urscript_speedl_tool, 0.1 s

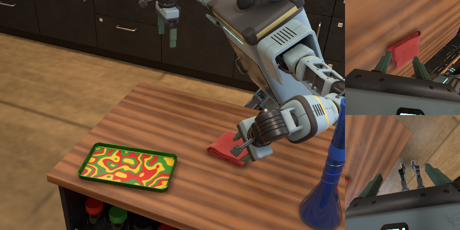R -13 686 1473, 0 100 0, -35 0 94, 110. L 212 821 1004, -21 80 56, -37 -59 71, 55. Camera 891, 1 57 82, 100 -1 0

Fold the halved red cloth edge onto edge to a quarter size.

speedl(in_tool([0.000, -0.001, 0.000, 0.00, 0.00, 0.00]), a=5) # right
rq_move(0) # right
speedl(in_tool([-0.053, 0.051, 0.013, 0.59, 0.45, -0.69]), a=5) # left
rq_move(126) # left
